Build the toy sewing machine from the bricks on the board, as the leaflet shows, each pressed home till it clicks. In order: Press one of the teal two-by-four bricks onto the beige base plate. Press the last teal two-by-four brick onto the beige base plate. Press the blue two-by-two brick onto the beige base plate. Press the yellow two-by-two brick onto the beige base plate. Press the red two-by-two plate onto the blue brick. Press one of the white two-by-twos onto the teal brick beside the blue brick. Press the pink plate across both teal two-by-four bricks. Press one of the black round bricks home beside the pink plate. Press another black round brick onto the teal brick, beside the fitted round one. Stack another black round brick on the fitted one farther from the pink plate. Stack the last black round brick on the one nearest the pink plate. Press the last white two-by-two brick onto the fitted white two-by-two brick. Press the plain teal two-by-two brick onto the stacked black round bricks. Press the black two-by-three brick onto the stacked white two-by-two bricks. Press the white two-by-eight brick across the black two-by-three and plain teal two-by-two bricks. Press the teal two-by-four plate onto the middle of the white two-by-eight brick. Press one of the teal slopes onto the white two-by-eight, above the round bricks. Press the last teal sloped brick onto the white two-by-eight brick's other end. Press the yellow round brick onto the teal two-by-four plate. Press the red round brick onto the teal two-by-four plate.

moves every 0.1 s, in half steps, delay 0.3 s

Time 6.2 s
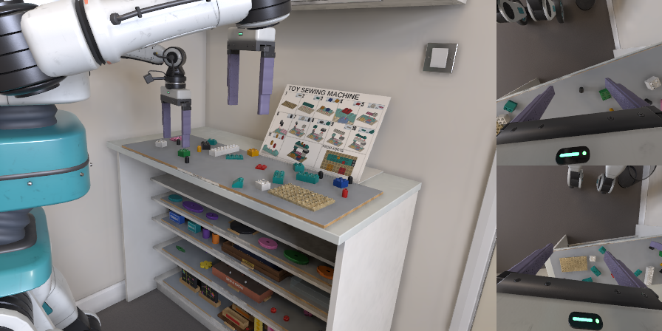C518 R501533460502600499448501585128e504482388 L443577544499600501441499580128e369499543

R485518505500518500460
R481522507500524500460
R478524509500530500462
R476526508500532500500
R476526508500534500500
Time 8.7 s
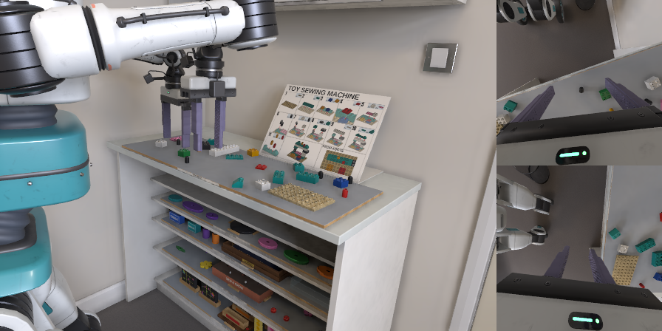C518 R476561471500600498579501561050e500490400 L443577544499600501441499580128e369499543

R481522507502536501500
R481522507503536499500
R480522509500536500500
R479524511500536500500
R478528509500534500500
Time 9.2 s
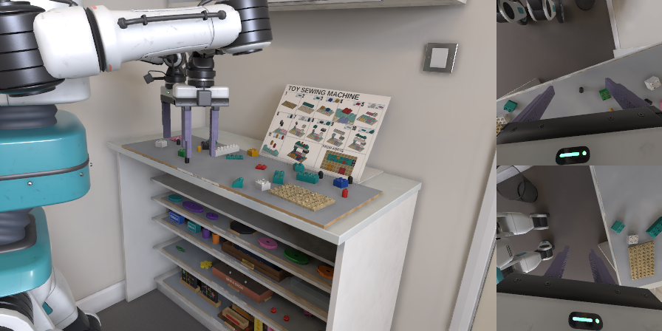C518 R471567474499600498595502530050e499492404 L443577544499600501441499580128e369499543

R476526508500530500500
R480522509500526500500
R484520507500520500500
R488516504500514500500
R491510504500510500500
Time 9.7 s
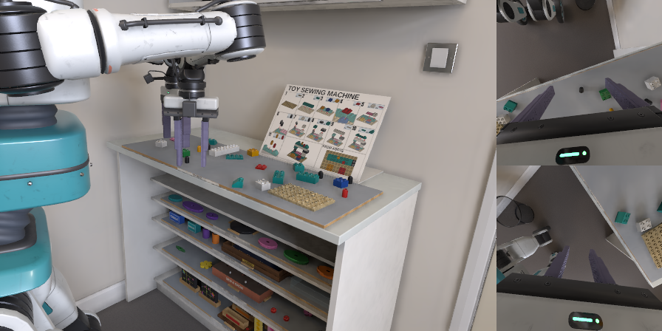C518 R465573477499600499600501498050e496494408 L443577544499600501441499580128e369499543

hold
R499502502
hold
hold
hold
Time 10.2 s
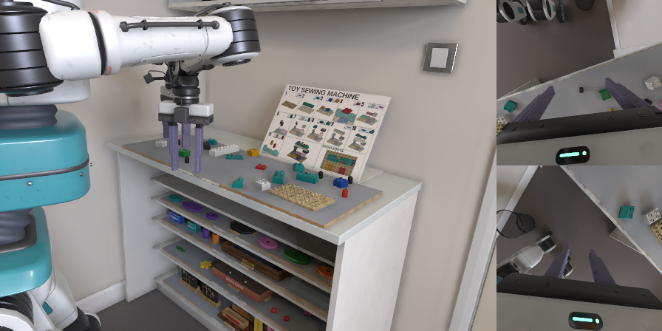C518 R462577479499600498599501485050e494496411 L443577544499600501441499580128e369499543

B506500500
B517500500
B529500500
B540500500
B549500500
B556500500
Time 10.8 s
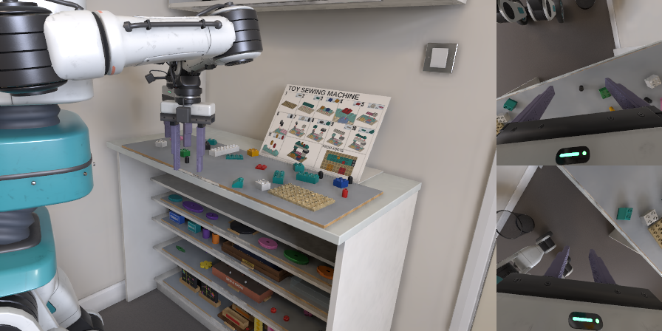C518 R465577480499600499599501485050e497496413 L446576545500600501441499580128e372499545

B561500499
B563500499
B563500500
B561500500
B557500500
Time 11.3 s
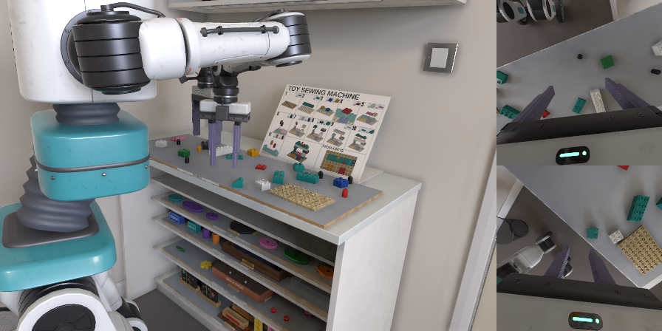C518 R489577495499600499599501485050e521496427 L470577560499600501441499580128e396499559

B551500500
B542500500
B532500500
B521500500
B509500500
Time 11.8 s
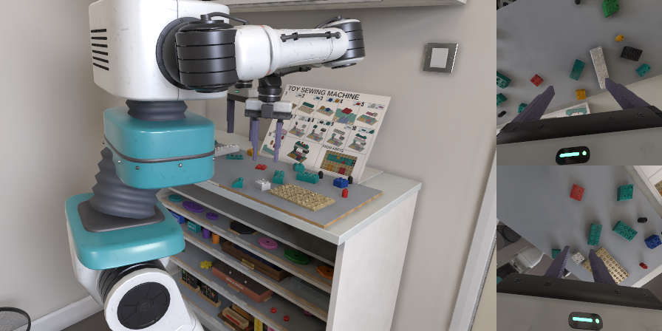C518 R517577512498600498599501485050e549496444 L498577577499600501441499581128e424499576

hold
hold
hold
hold
hold
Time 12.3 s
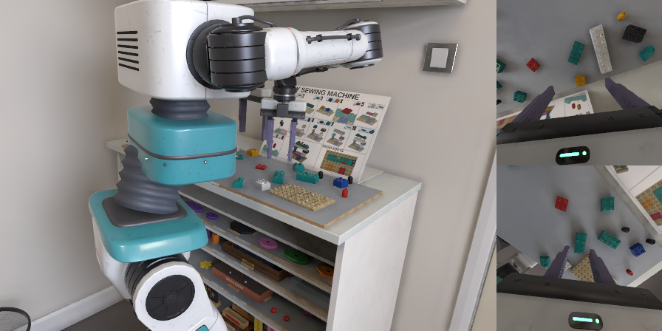C518 R526577517498600498599501485050e557496449 L507577582499600501441499581128e433499581

hold
R500504500
R501512503
R501522503
R500530504
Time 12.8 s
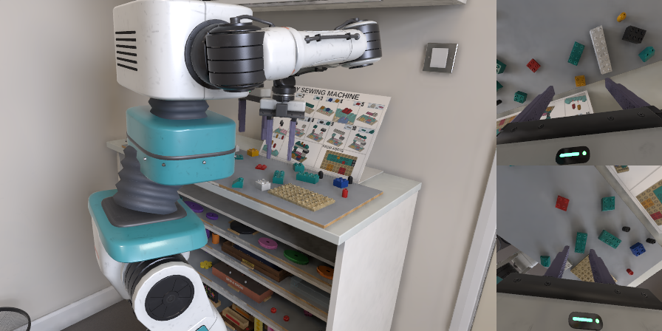C518 R526577517499600499599501485050e557496449 L507577581499600501441499581128e433499581

R501540506
R502548504
R501544503
R499532502
R499522502
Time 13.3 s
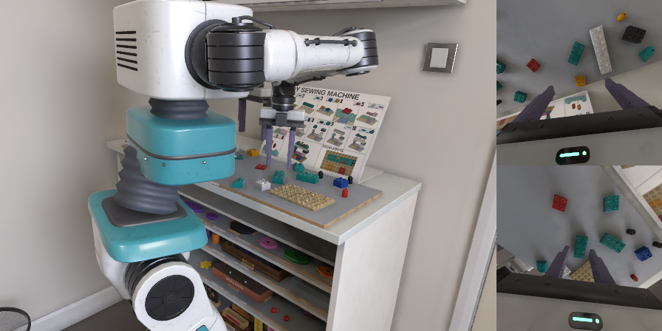C518 R526587518499600498599501485050e556502451 L507577582499600501441499581128e433499581

R502514501
R502506501
R500502500502500501500
hold
hold
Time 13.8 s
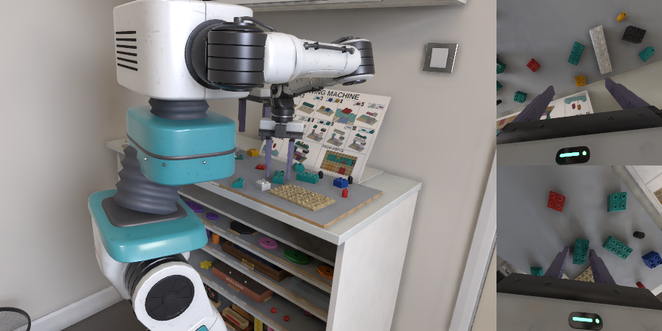C518 R526593519499600498599501485050e556505451 L507577582499600501441499581128e433499581

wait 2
R500500500500500500460
R500500500500500500460
R500500500500500500460
hold
R500500500500500500464
hold
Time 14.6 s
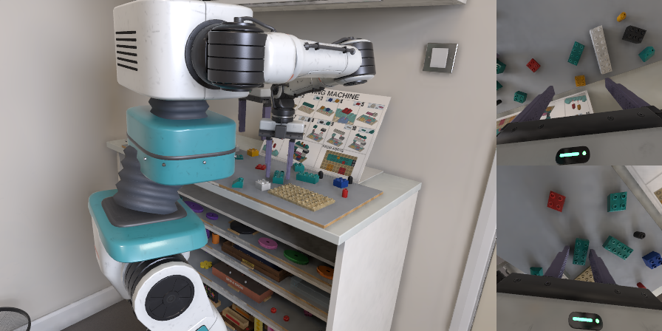C518 R526593519498600499599502485046e556505451 L507577582499600501441499581128e433499581

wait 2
R500490500
R500480500
R499470497500494500500
R501464494498488499500
R507466485498480499500
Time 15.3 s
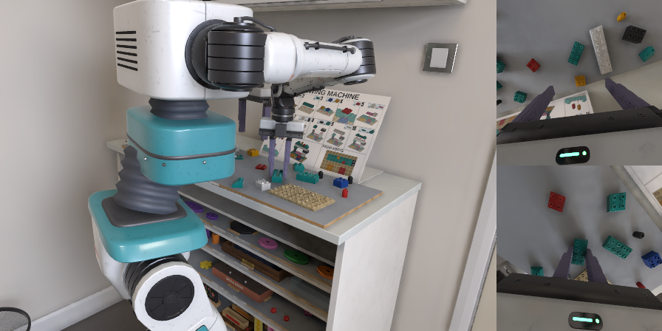C518 R526591519498600499599502485030e556505451 L507577582499600501441499581128e433499581

R510474476500472500500
R515486469500468500500
R515494465499466502500
R517498466499464502500
R516498467500464500500
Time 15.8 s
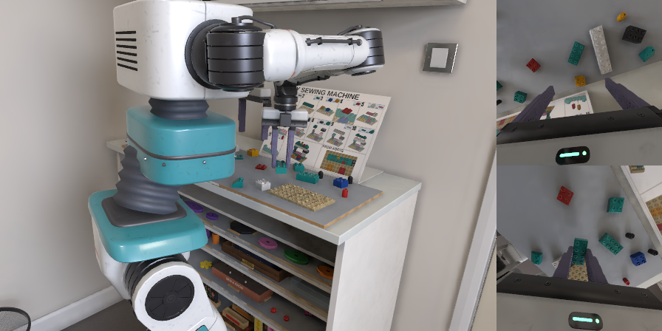C518 R527583514499600499600501503030e559500447 L507577582499600501441499581128e433499581

R515500469498464499500
R515500469498464499500
R516500467500464500500
R514500466500464500500
R514502466497466501500
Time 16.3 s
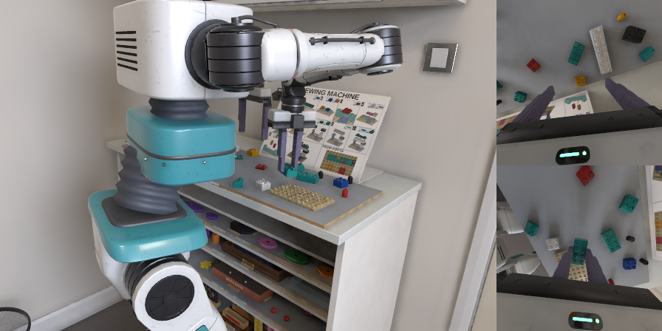C518 R531583504499600498593501537030e564499439 L507577582499600501441499581128e433499581

R516506467497470501500
R513514472500474500500
R509520482500480500500
R505520492500490500500
R501518498
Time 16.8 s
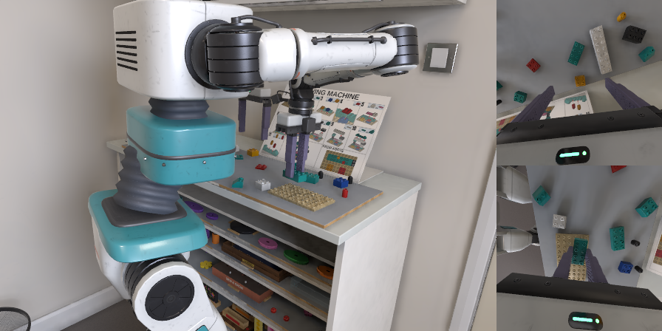C518 R536584494500600498575501567030e569499429 L507577582499600501441499581128e433499581

R500512500
hold
hold
hold
R499504497500498500500
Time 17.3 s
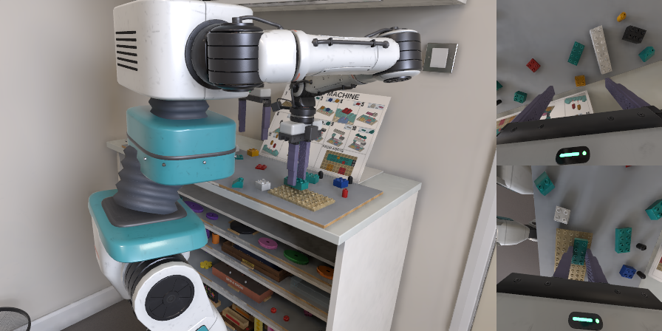C518 R536588493500600498571501570030e570501428 L507577582499600501441499581128e433499581

R499508494
R499508494500498500500
R499506497
R500504500
hold
hold
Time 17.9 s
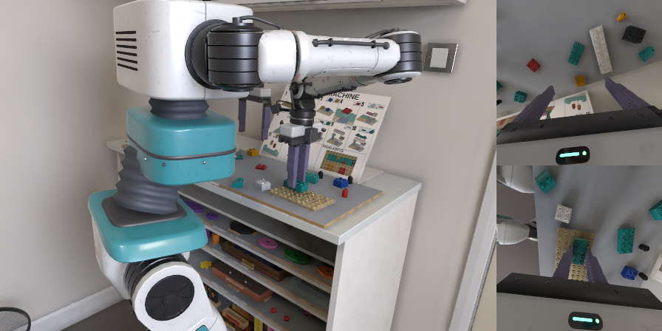C518 R536589492500600498570501571030e570501428 L507577582499600501441499581128e433499581

hold
R499502502
R499502502500502500500
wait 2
R500502500
R500504500
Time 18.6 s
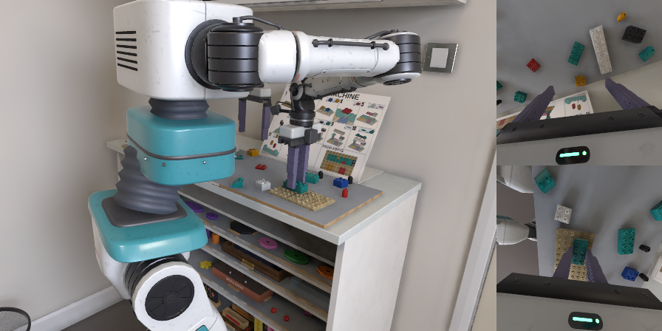C518 R536590492500600498571501571030e570502428 L507577582499600501441499581128e433499581

R500508500
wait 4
R502506501
R501506498
hold
R499508497
R497508498
hold
R498506499
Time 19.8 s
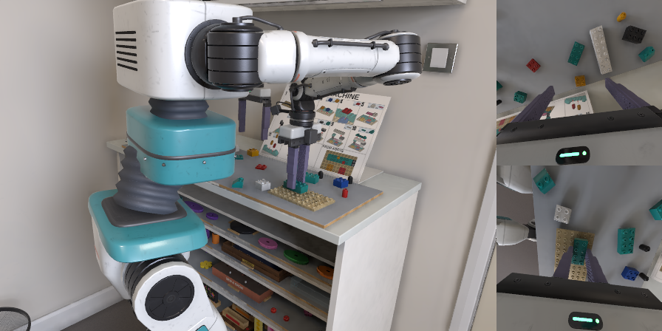C518 R536590492500600499571501570030e570502428 L507577582499600501441499581128e433499581

R497506501
hold
R497508501
R500508500
R503506499
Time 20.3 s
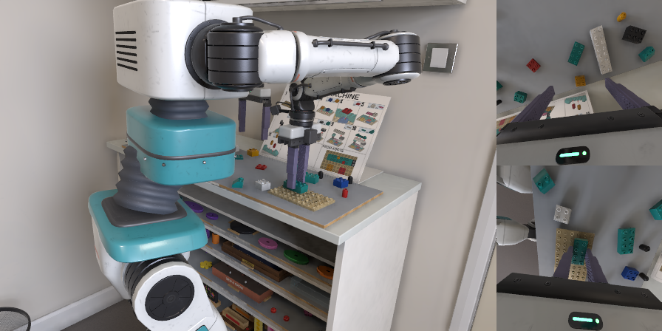C518 R536590492500600498571501570030e570502428 L507577581499600501441499581128e433499581

R501506498
hold
hold
R498508499
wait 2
R501510498
R499512497
hold
R499514497
R499516497
R499518497497500501500
hold
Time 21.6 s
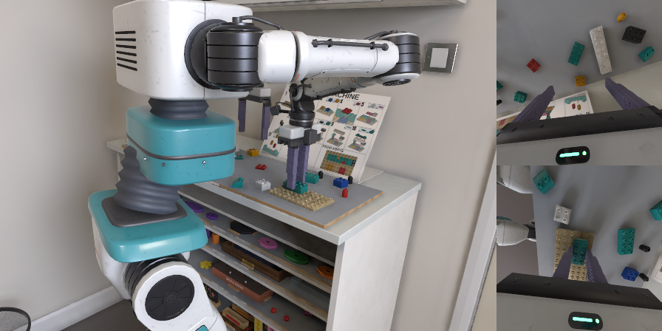C518 R536590492500600499571501570030e570502428 L507577581499600501441499581128e433499581

R499520497
R500522496
R500524496
R500522496
R500524496
R500526496497500501500
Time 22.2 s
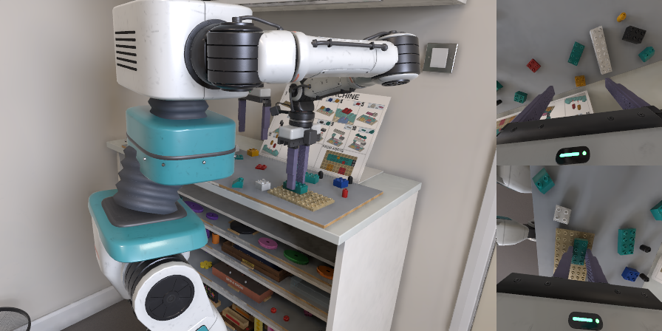C518 R536591493500600498571501570030e569503429 L507577581499600501441499581128e433499581

hold
R502502501500500500500
hold
hold
hold
hold
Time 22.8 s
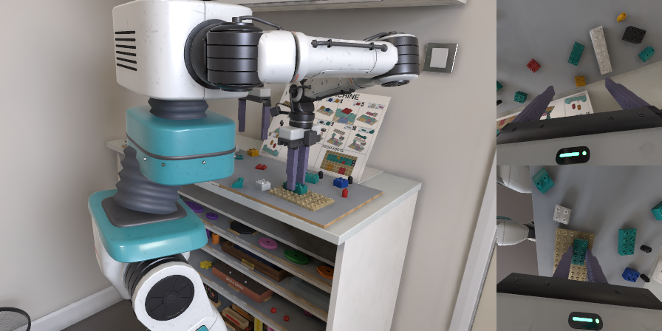C518 R536591493500600498571501570030e569503429 L507577582499600501441499581128e433499581

R500502500500500500518
hold
hold
hold
hold
hold
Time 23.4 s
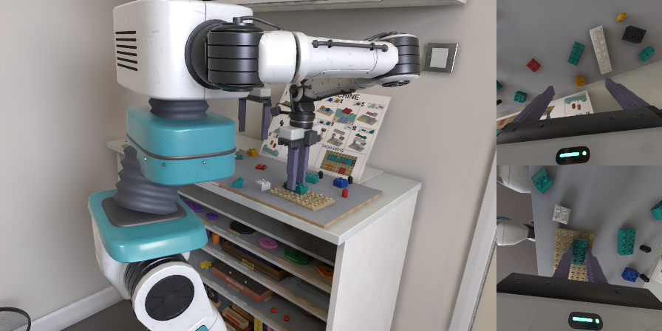C518 R536591493500600498571501570030e569503429 L507577582499600501441499581128e433499581

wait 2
R500492500
R500484500
R500474500
R501464506
R508460521500494500500
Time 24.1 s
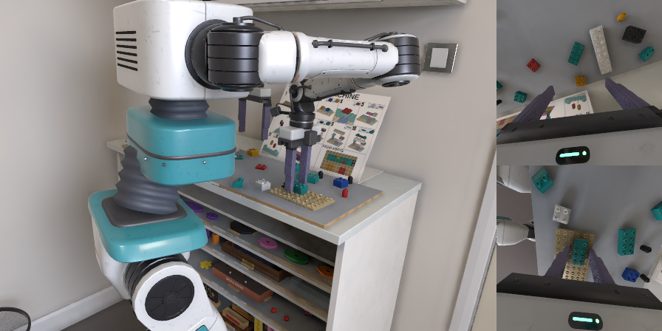C518 R536591493500600498571501570048e570503429 L507577582499600501441499581128e433499581

R515464540500490500500
R528478558500486500500
R535494572500480500500
R538504578500478500500
R537510577500480500500
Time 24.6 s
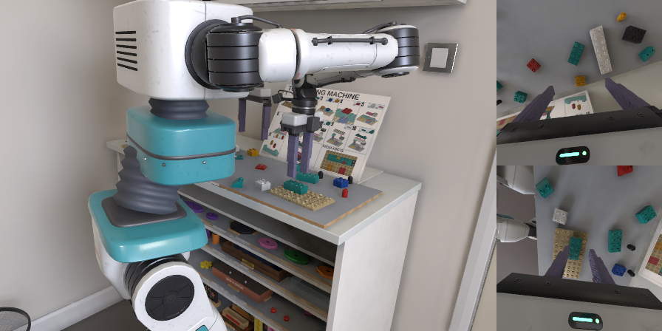C518 R539581499500600498567501574048e568499433 L507577582499600501441499581128e433499581

R528524560500482500500
R521540542503486499500
R512546519504492498500
R504542505
R502530501
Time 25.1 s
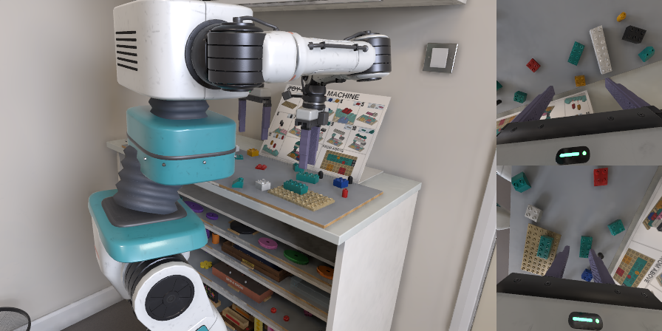C518 R547583516499600497554503584048e561503445 L507577582499600501441499581128e433499581

R500518500
R500508500500500500500
hold
hold
R500500500500500500460
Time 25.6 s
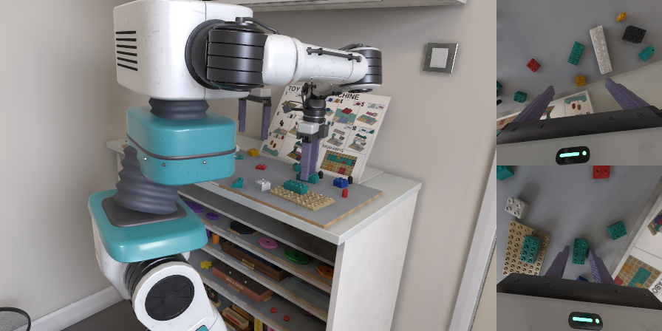C518 R549593519500600498550501586048e559509447 L507577582499600501441499581128e433499581

R500500500500500500460
R500500500500500500460
hold
R500500500500500500469
hold
hold
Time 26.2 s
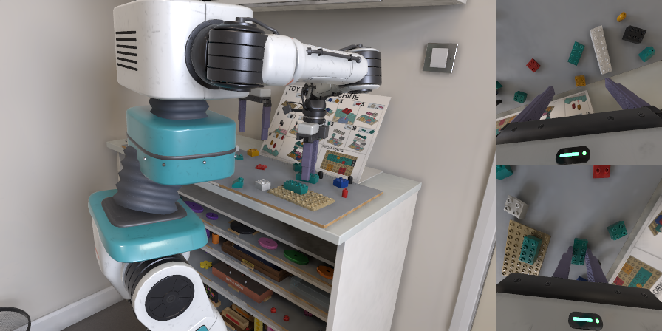C518 R549593519500600498550502586031e559509447 L507577582499600501441499581128e433499581

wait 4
R500492500
R500482500
R501466498
R500456493500502500500
R499454471500506500500
R501458446500510500500
R501472420499514502500
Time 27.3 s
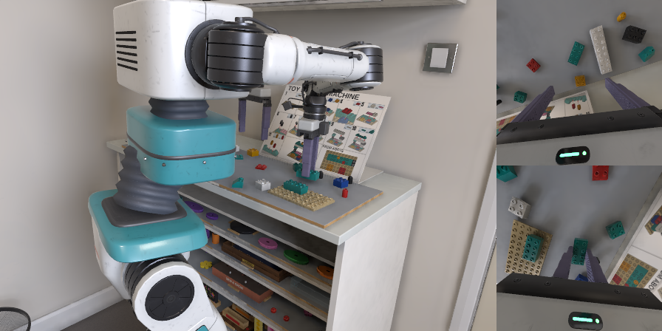C518 R549589519500600498550501586030e560507446 L507577582499600501441499581128e433499581

R500486403499518502500
R500492398499520502500
R499494400497520501500e527480415
R498506409497516501500
R496524427497512501500
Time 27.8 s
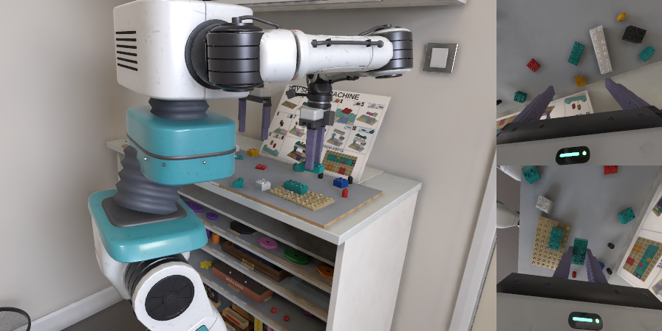C518 R549579502501600499560500580030e569499430 L507577582499600501441499581128e433499581

R497540456499510502500
R499546483
R498536496
R498522499
R500510500
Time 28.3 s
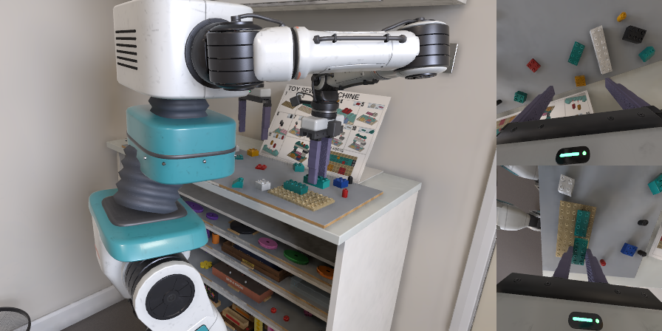C518 R548585481500600499571501571030e574500412 L507577581499600501441499581128e433498581

hold
R500500500
hold
hold
R499504502498502499500
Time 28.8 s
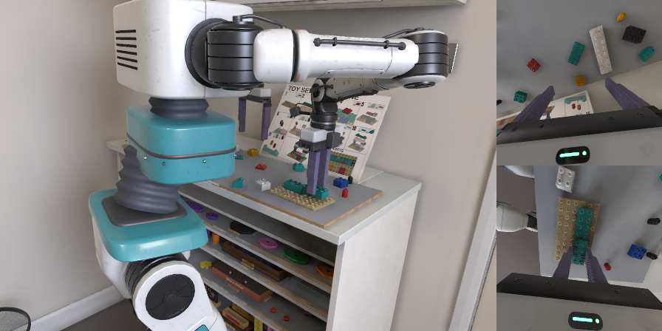C518 R548589481500600499571501571030e574502412 L507577582499600501441499581128e433498581

R498506503
R498506503
R497504501
hold
hold
hold
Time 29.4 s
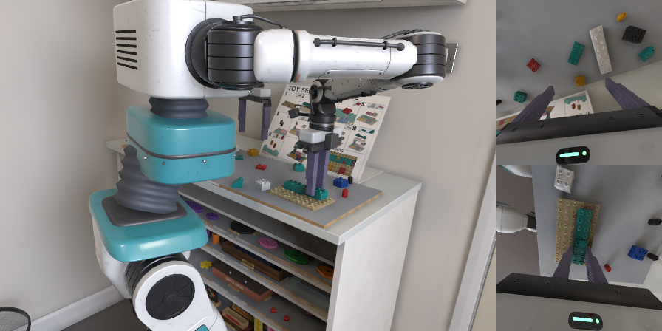C518 R548590481500600498571501570030e574502414 L507577582499600501441499581128e433498581

R500504500
R500510500
R500514500
R500518500
R500522500499500502500
R500524500
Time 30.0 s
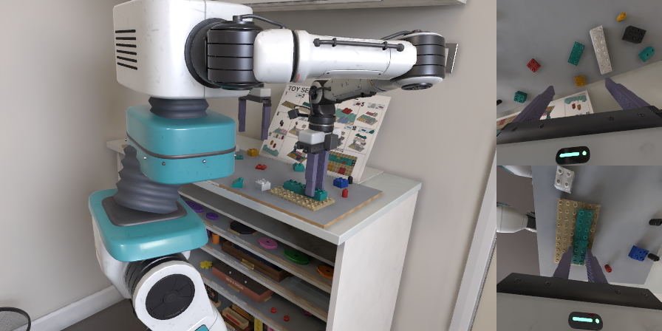C518 R547591481500600498571501570030e574502414 L507577581499600501441499581128e433498581

R500522500
R500524500
hold
R500526500
hold
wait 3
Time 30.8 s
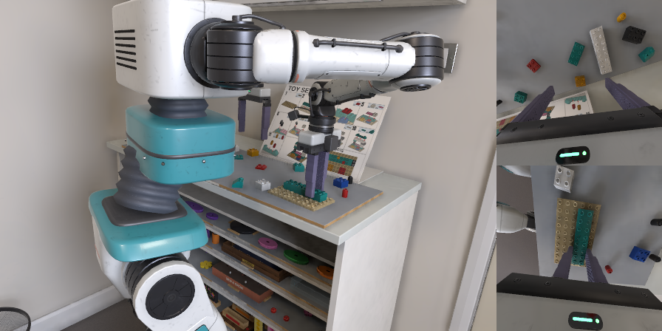C518 R548591481500600498571502570031e574503414 L507577581500600501441499581128e433498581

R500506500
R500508500
R500510500
hold
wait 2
R502500501
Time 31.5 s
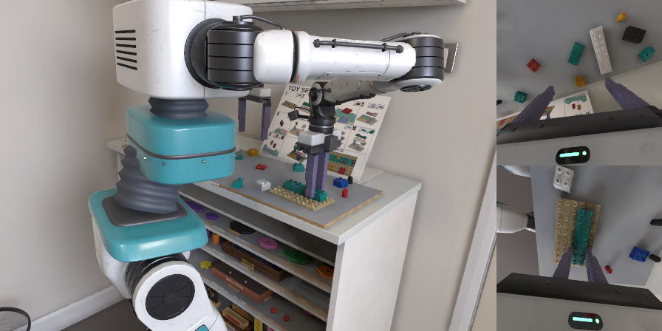C518 R548592481500600498571502570030e574503414 L507577581499600501441499581128e433498581

hold
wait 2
R498502499500500500518
hold
hold
R500500500
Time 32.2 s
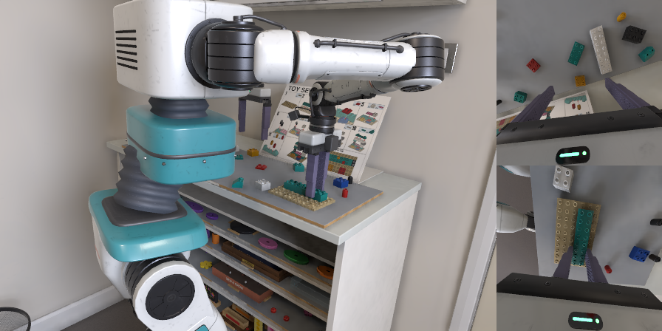C518 R548592481500600498571502570030e574503414 L507577582499600501441499581128e433498581

hold
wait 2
R500498500
R498492499
R498476499500498500500
R502464501500496500500
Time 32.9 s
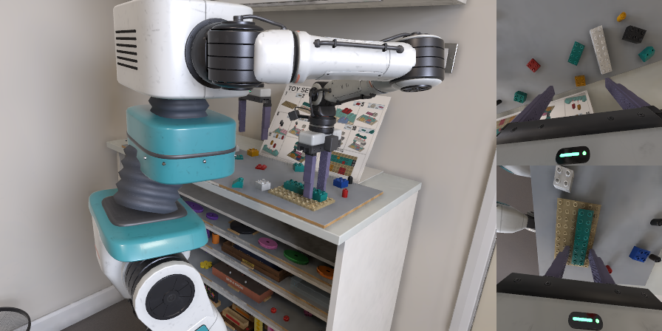C518 R548591481500600498571502570048e574503414 L507577582499600501441499581128e433498581

R508466510500488500500
R515472517500478500500
R521480523500470500500
R523490527500466500500
R525496528500466500500
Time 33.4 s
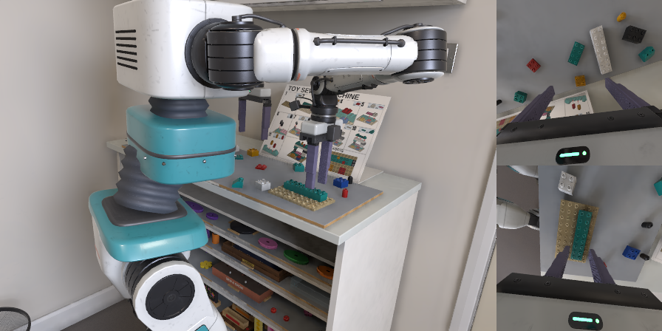C518 R549584482500600498566502575048e574500414 L507577582499600501441499581128e433498581

R523498527500466500500
R522500525500466500500
R522500525501466498500
R522500525501466498500
R520500524500466500500
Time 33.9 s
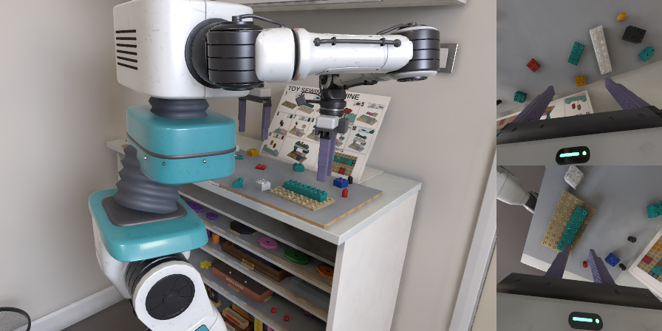C518 R556582489500600498539502592048e573500418 L507577582499600501441499581128e433498581

R520500524500466500500
R520500524501466498500
R520500524501466498500
R520498524500468500500
R519498526502468501500
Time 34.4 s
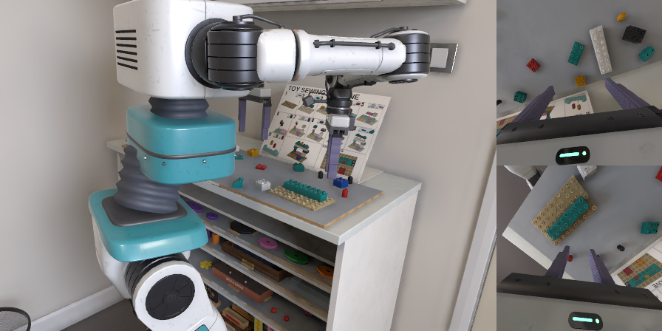C518 R562582495501600498507502600048e571501423 L507577582499600501441499581128e433498581

R521500527502466501500
R522502525500466500500
R523506524501466498500
R523510527501466498500
R522516525501466498500
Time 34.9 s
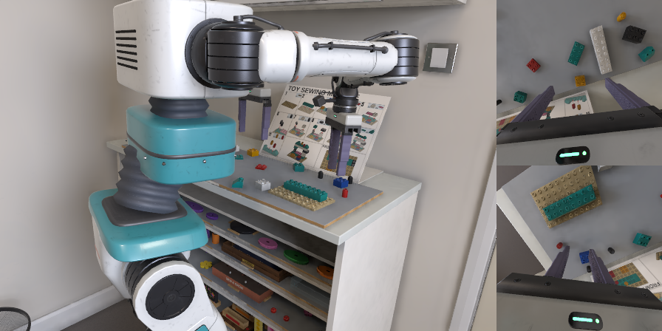C518 R568582502501600499474501597048e569503429 L507577582499600501441499581128e433498581

R517526518500468500500
R511532512500474500500
R506536506501484498500
R502536504501490498500
R502530501
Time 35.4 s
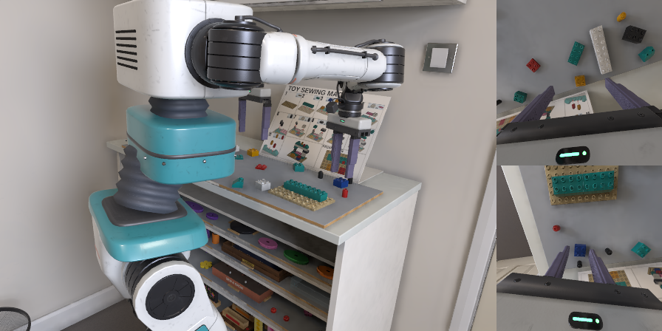C518 R574586508501600499446501584048e566506436 L507577582499600501441499581128e433498581

R500522500
hold
hold
hold
R500500500500500500460
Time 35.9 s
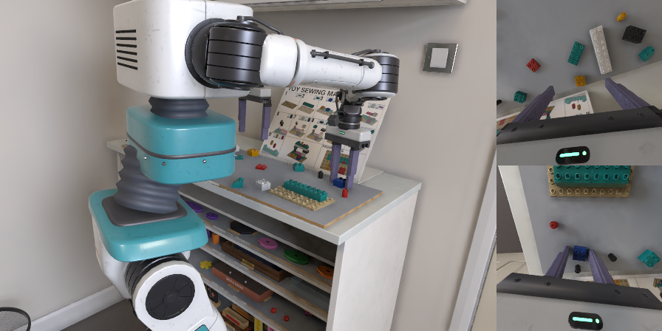C518 R575594508502600500440501580048e565511438 L507577582499600501441499581128e433498581

R500500500500500500460
R500500500500500500460
hold
R500500500500500500468
hold
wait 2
